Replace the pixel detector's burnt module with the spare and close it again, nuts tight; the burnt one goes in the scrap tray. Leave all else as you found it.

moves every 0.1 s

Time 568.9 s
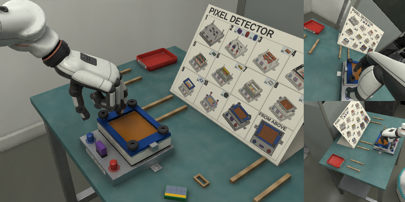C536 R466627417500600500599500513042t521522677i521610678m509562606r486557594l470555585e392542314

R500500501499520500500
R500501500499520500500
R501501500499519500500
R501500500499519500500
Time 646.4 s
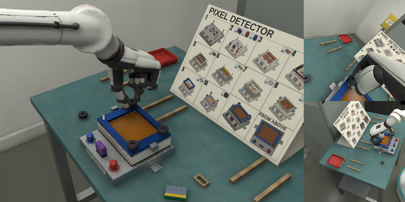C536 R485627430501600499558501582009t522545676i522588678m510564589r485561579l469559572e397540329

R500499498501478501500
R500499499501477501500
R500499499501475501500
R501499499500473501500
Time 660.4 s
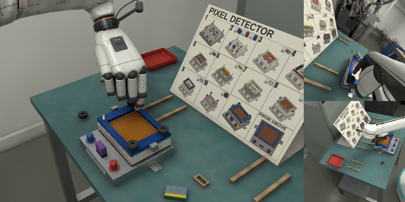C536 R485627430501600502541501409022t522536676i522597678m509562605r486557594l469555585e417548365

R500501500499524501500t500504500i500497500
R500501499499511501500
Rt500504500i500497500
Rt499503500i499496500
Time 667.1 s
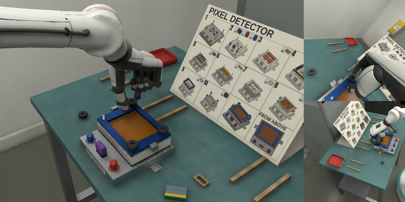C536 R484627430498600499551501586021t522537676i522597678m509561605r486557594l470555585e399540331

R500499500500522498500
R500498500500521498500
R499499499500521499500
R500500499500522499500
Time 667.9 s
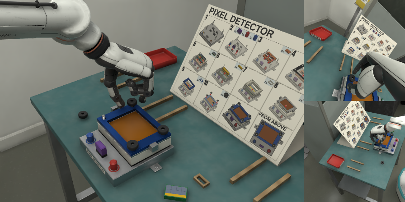C536 R484627430499600500595501532021t522537676i522597678m509561605r486557594l470555585e398540329

R501500500499535500500
R501500501499540500500
R501500500499545500500
R500500500498547500500
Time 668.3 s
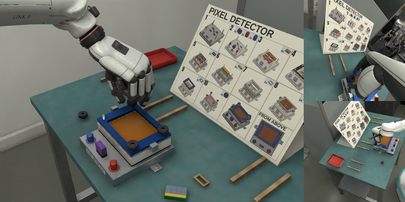C536 R485627430500600502598501478021t522537676i522597678m509561605r486557594l470555585e405540341

R500500500498549500500
R500501501498548501500
R500501500499547501500
R500501500499543501500
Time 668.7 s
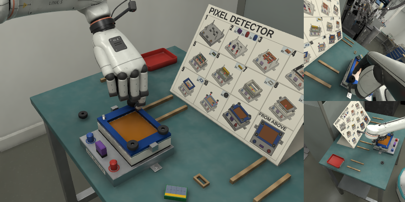C536 R485626430501600502550501413021t522537676i522597678m509561605r486557594l470555585e415546362

R500501499499533501500
R500501499499520501500t500503501i500494500
R500500499499508501500
R500500499t500504500i500494499
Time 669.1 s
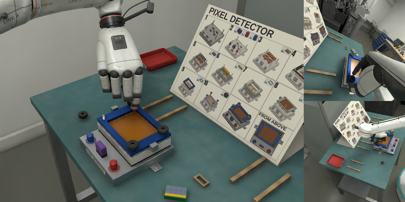C536 R485627430501600500526500404016t522539677i522592678m509561605r486557594l470555585e421551370

R500500499500500501500t499505500i500494500
Rt499505500i500495500
Rt500504500i500495500
Rt500501499i500497499
Rt501505498i501494498m500500499r500500499l501500499
Rt501508498i501490497m500500496r500500496l501500496
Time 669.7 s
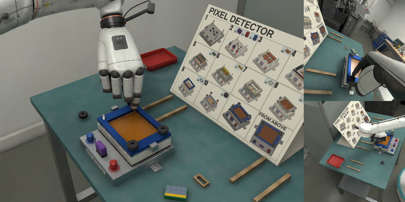C536 R485627430500600500526500404011t521543677i522588678m509562605r486557594l470555585e421551371

Rt501510498i501489497m500500495
R500499499500497500500m500500495r500500496l501501496
R500499498500490500500m500500496r500500496l501501496
R500499498500482500500m500500496r500500496
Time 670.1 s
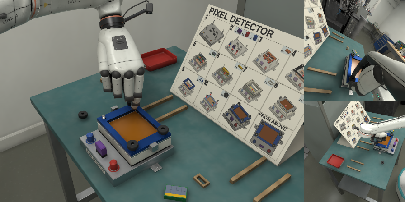C536 R485627430500600500533500406009t522544676i522587678m509562599r486557588l471556579e420550369

R500499499500475500500m500500496r500501496l500501497
R500499499500471499500m500500496r500501496l500501497
R499499499501470499500m500500496r499501496l500501497
R500499498501469500500m500500496r499501496l500501497
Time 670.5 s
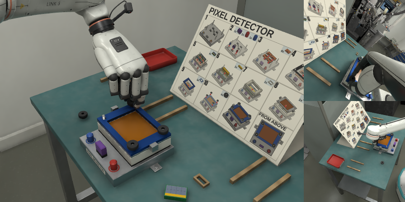C536 R485627430500600500569500427009t522544676i522587678m509562594r486558583l470558575e413545359

R500498498501469500500t499509497m500501496
R500498498501470499500m500501497r500502498l500501498
R500498498501470499500
R500498498501469499500
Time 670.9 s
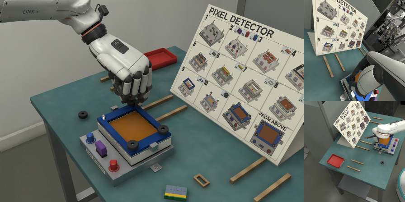C536 R485627430499600499592500461010t523544676i522587678m509563590r486559580l469559572e407541346

R500498498501469499500m500501499r499502499
R500497499501470500500
R500497499501470500500
R500498499501470500500
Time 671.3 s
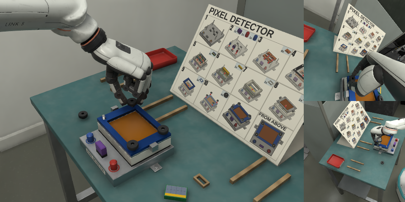C536 R485627430499600498599501514010t523544676i522587678m509564589r485561579l469559572e401540334

R500498498501469500500
R500498498502471500500
R500498498502474500500
R500498499501476500500
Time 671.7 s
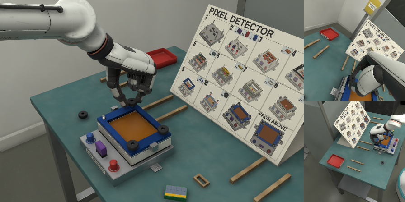C536 R485627430500600498586501551010t523544676i522587678m509564589r485561579l469559572e398540329

R500498499501477500500t498508498i502490497
R500498498501478501500
R500498498501479501500
R500498498501478501500
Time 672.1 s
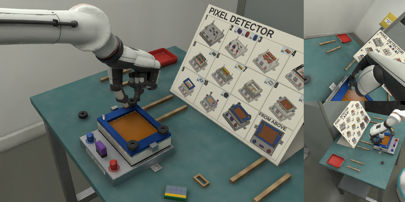C536 R485627430501600498560501580010t522545676i522587678m509564589r485561579l469559572e398540329

R500499498501478501500
R500499499501476501500
R500498499501475501500
R500498499501473502500
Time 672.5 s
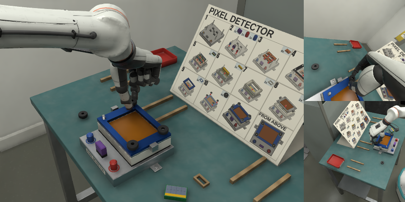C536 R484627430502600499528500596010t522545676i522588678m509564589r485561579l469559572e401540333

R500499499500471502500
R501499499500470501500
R501498498500469501500
R500498498500471502500
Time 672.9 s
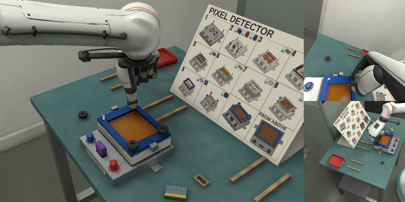C536 R484627430502600500482501598010t521545676i522588678m509564589r485561579l469559572e412541340

R501498499500477502500
R500498499499484502500
R500498498499491502500
hold
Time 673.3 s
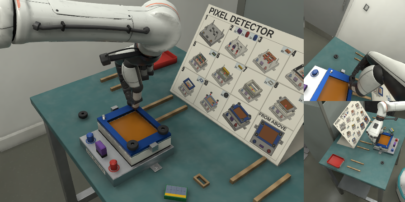C536 R484627430501600500457501590009t521545676i522588678m509564589r485561579l469559572e419543345

hold
Rt499505499i501492498
Rt500501500i500498500
Rt500499500i500501500l500500501
Rt500499500i500501500l500500501
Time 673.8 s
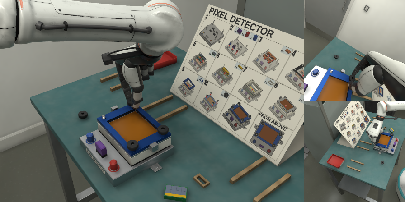C536 R484626430500600500457501590011t521545676i522590679m509564589r485561579l469559572e420543345

Rt500498500i500501500l501500500
Rt500497500i500501499l501500500
Rt500493500i500506499m500500503r500499502l501499502
Rt500495500i499507499m500498507r501497505l501497504
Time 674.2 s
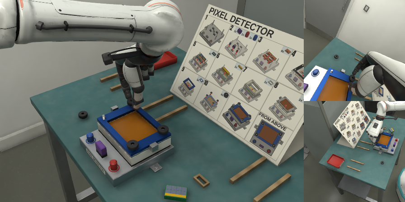C536 R485626430500600500457501590019t521539676i522595678m509564591r485560581l469558574e420543345

Rt500496501i499504500m500498511r500497509l501497507
Rm500497508r500500506l501499505
R499500500500502500500m500498506r500499504l501500503
R499500500500511500500i500499500m499500503r500500503l500500502
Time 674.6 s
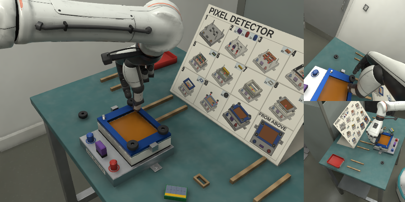C536 R485627430500600499460501592021t521537677i521598678m509560601r486558589l470556580e420543345

R499499500500521499500m499500503r500500503l500500502
R499498499500529499500m500501503r500500503l500500502
R499498499501534499500m500501503r500500503l501500502
R499499498501534499500r500499502l500500502
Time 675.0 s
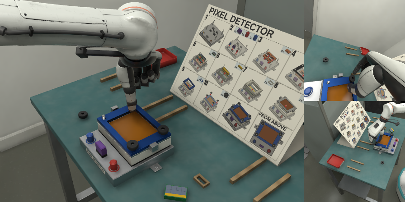C536 R484627430499600499505501600021t521537677i521597678m509561604r486558593l470556583e409540339

R499498499501530499500r500499502l500500502
R500498499501526498500r500499501
R500499499500525498500
R499499499500525499500
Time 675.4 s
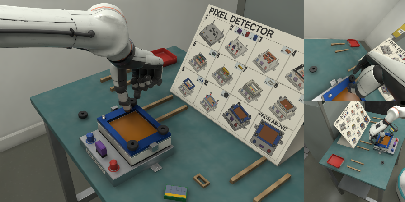C536 R484627430499600499544501590021t521537677i521597678m509561605r486557594l469556584e400540332

R499499500500523499500
R500499500500522499500
R500499500500522499500
R500499499500522499500
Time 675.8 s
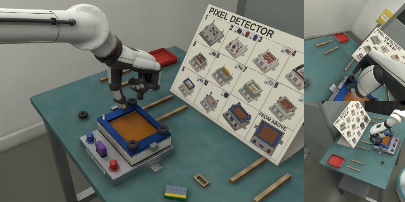C536 R485626430499600500569501573021t521537677i521597678m509561605r486557594l469556584e397540329

R500499499500522499500
R500499500499523499500
R500500500499523499500
R500500500499524499500
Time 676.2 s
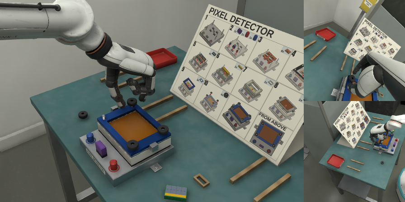C536 R485626430499600500589501545021t521537677i521597678m509561605r486557594l469556584e398540329

R500500499499530499500
R500499500499536499500
R500500500499541500500
R501500500499545500500
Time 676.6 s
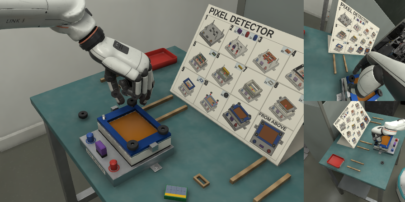C536 R485626430500600502599501485021t521537677i521597678m509561605r486557594l469556584e403540337

R501501500498548500500
R500501500498549501500
R500501500499548501500
R500501500499547501500
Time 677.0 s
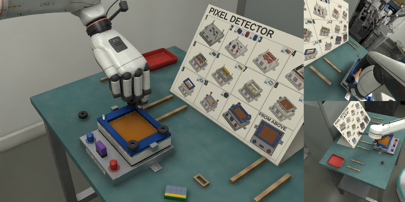C536 R485626430501600502563501422021t521537677i521597678m509561605r486557594l469556584e412544357

R500501500498541501500
R500502501499532501500t501501500
R500502500499520501500t501506500i500495500
R500501499499508501500t500506500
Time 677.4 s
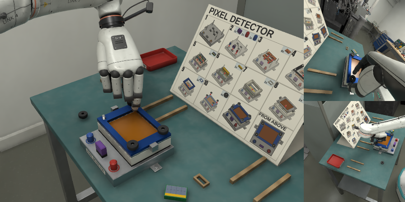C536 R485627430501600501528500404019t522539677i522596678m509561605r486557594l469556584e421551370

R500500499500502501500t500505500i500495500
Rt500505500i500495500
Rt500505500i500495500
Rt500500499i500494500
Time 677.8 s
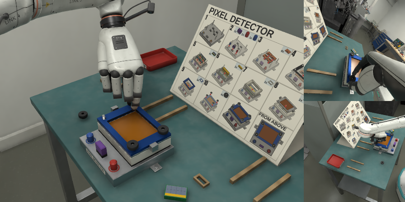C536 R485627430500600501526500404010t521544677i522590678m509561605r486557594l469556584e421551371

Rt500503499i500497499
Rt501507498i501494498m500500498r500500498l501500499
Rt501511497i501492497m500500495r500500496l501501496
Rt501508498i501494498r500500496
R500499499500496500500m500500495r500500496l501501496
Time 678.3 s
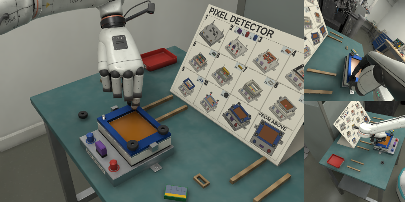C536 R485627430500600500527500404009t522545676i522589678m509562600r486557590l470557580e421551371

R500499499500490500500m500500496r500500496l500501497
R500498498500481500500m500500496r500501496l500501497
R500498498500474500500m500500496r500501496l500501497
R500498498500470500500t499509498i500493498m500500496r500501496l500501497
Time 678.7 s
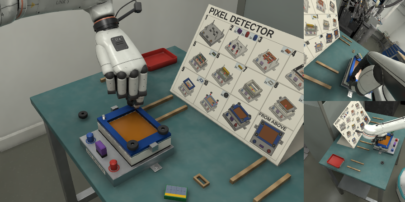C536 R485627430499600500556500417009t523545676i522588678m509562595r486558585l470558576e417548365

R501498498500469500500t499510497i501492498m500500496r500501496l500501497
R501497497501469499500t499511497m500501496r500501497l500501497
R500497497501469499500m500501497r499501497
R500497498501469499500m500502498r499502498
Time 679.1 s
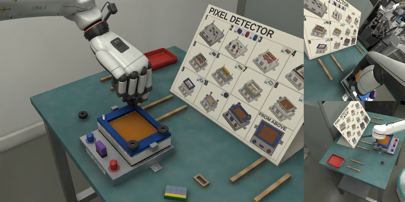C536 R485627431499600499588500452009t523544677i522587677m509563590r486559580l469560573e410543353

R500497498501469499500
R500497498501469499500
R500498498501469499500
R500498498501469500500
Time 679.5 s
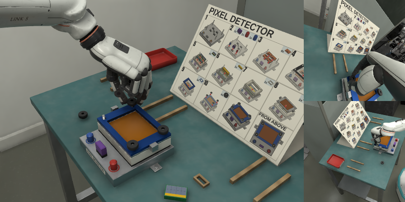C536 R485627431499600499600500497010t523545676i522588678m509564589r486560580l469560573e404540339

R500498498501470500500
R500498498501469500500
R500498497502469500500
R501498497502471500500
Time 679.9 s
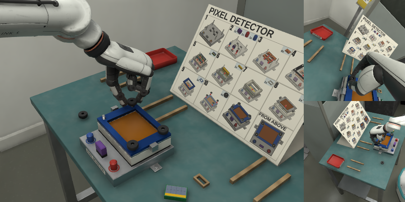C536 R484627430499600498590501543009t523546676i522588678m509564589r486560580l469560573e399540330

R501498498502475500500t497510498i501491498m500500499r500501499
R501498498501477500500
R501498498501477500500
R502499498501478500500
